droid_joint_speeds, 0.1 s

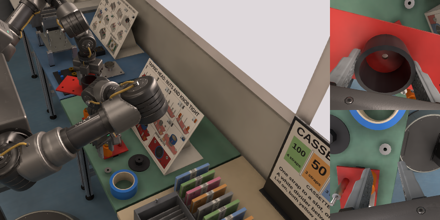R joints 116 14 -112 135 -62 8 99, 364 -117 124, 0 0 -100, -94 -34 0, 39. L joints 126 29 -111 127 -69 22 53, 424 197 204, 0 0 -100, 73 -69 0, 73. Torso joints 693. Camera 105 -903 1064, 40 63 -66, 87 -49 6

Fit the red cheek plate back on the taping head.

[0.01, 0.00, 0.01, 0.00, 0.00, 0.01, 0.00, 0.65, -0.06, -0.50, 0.09, -0.14, 0.09, -0.05, -0.83, 0.43, -0.004]
